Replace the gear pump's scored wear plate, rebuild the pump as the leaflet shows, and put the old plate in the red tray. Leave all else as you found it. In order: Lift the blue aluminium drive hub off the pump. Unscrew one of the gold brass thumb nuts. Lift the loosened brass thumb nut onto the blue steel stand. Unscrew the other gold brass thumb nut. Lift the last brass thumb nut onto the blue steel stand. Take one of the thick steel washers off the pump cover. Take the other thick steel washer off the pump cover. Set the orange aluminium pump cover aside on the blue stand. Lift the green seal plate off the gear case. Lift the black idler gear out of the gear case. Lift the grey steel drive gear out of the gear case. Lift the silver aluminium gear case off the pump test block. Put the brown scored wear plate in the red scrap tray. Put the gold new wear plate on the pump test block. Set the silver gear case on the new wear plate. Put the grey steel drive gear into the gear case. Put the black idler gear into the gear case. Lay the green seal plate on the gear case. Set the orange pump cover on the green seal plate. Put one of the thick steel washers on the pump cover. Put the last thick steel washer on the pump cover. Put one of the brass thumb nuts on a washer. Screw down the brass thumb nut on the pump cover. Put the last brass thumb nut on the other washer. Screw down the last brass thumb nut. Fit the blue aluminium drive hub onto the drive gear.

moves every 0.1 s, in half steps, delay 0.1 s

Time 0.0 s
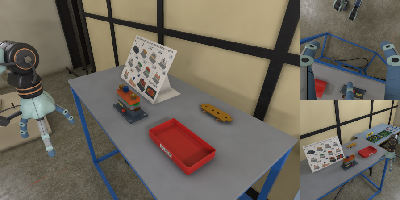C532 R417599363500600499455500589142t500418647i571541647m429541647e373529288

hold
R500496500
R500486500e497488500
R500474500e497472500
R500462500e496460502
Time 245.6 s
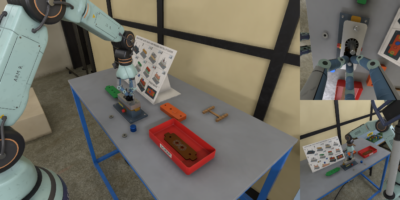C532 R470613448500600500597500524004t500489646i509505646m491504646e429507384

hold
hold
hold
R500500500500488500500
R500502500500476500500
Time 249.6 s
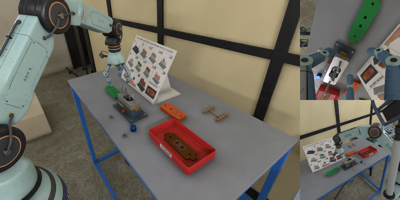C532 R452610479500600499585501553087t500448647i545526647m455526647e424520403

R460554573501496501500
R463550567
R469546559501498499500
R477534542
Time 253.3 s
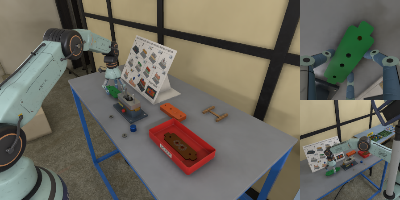C532 R443636498499600499583501555069t500454647i535522646m465521646e422543420

R500494500
R500490500i499493500m501494500
R500482500
R500476500
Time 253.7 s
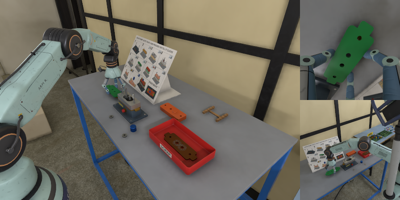C532 R443634498499600499583501555069t500454647i535521646m465521646e422542419

R500476500
R500484500
hold
R500498500
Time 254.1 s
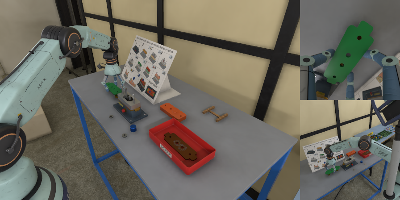C532 R443631498499600499583501555069t500454647i535521646m465521646e422541419

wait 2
R503488494
R507472487
R514448477
R519426468
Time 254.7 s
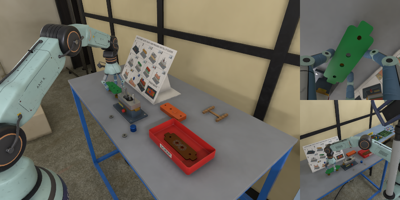C532 R444628497499600499583501555069t500454647i535521647m465521646e422539417

R523410461
R527410454
R537430438
R546458423
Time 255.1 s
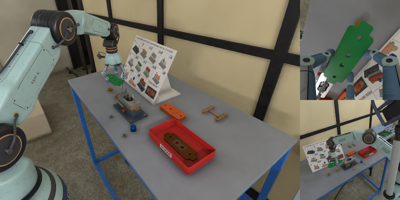C532 R449609487499600500583501555069t500454647i535521647m465521646e424522406

R553478413500500500500
R556486407
R556488407500498500500
R555490411
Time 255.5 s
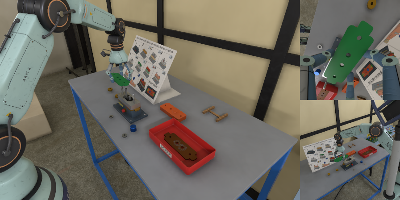C532 R461604468499600501583500556069t500454647i535521647m465521646e427511392

R545498424
R533506446
R518516470
R508522489
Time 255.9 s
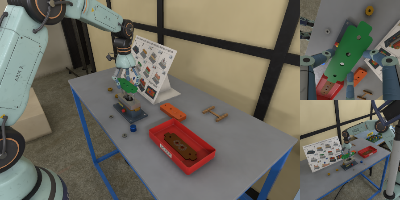C532 R470604454499600501583500556069t500453647i535521647m465521646e429507385

R503516497
hold
hold
hold
R499502501501500499500
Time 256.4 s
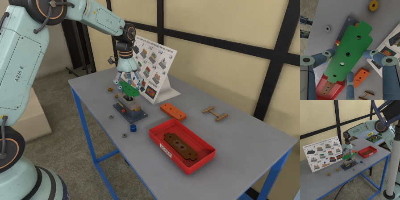C532 R470607453499600500583501556069t500453647i535521647m465521646e429508385

R499504501503502497500
R497504500
R499506499
R500504500
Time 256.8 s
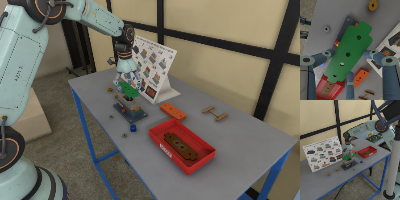C532 R470608453500600502583499556069t500454647i535521647m465521646e429507385

hold
hold
R500506500
R500516500
R500532500
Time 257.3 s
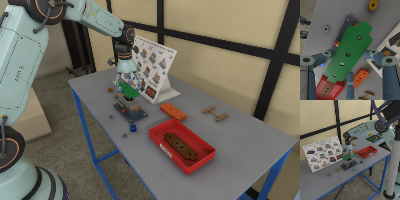C532 R470609453500600502583499556069t500454647i535521647m465521646e429508385

R500542500
R500540500
R500532500
R500524500
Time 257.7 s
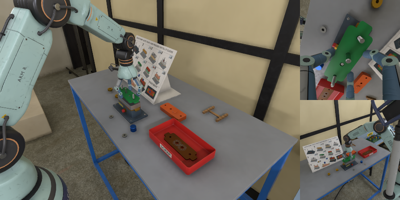C532 R470617453500600501583499556069t500454647i535521647m465521646e431510388

R500514500t500507499i499496499m501496499
R500506500t500502500i500499500m500499500
Rt500499500i501501500m499501500
Rt500497500i503501500m497501500
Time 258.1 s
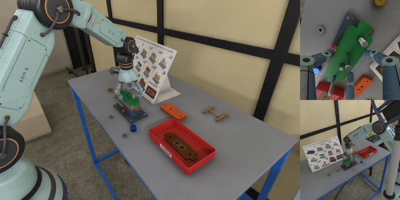C532 R470620453500600501583499556070t500453647i535521646m465522646e431511389

Rt500495500i505502500m495502500
hold
Rt500499500
Rt500502500i504502500m496502500
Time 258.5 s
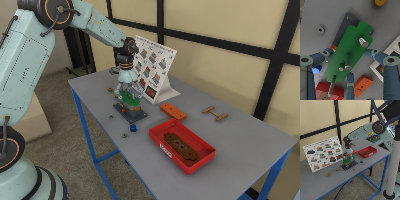C532 R470620453500600501583499556080t500448647i540523647m461524646e431511389

hold
Rm497501500
hold
hold
R500488500t500498500i503501500m497501500
